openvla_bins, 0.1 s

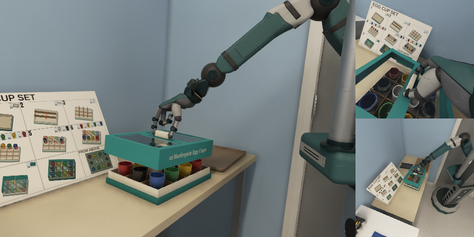R -46 43 889, -27 95 -14, -80 -14 59, 32, tips 18 15 124, 18 79 126, 6 45 62. Base. Camera 354, 6 -98 -16

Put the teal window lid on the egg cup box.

128 128 128 128 128 128 43 128 128 128 128 128 128 128 128 128 115 128 128
